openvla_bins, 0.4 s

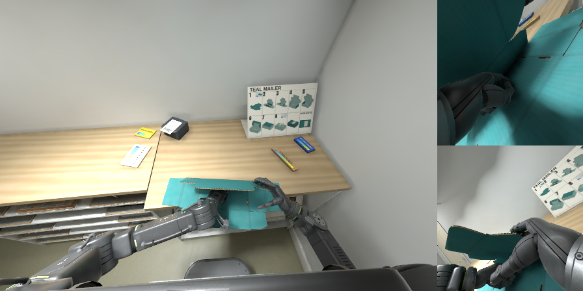R 149 177 542, -100 -3 2, 4 -88 48, 81, tips 13 -11 103, 18 89 104, 4 90 105, -11 90 102, -24 88 85. L 12 247 653, 7 56 83, -41 77 -49, 0, tips 28 -66 80, 24 -92 102, 5 -34 54, -8 -31 49, -18 -32 45. Base. Head -3 48. Camera 1511, 0 -67 -74

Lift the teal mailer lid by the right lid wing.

128 128 128 128 128 128 255 128 128 128 128 128 128 128 128 128 128 128 128 128 128 128 128 128 128 128 128 128 0 128 128 128 128 127 128 128 128 128 128 128 128 128 128 128 128 128 128 128 128
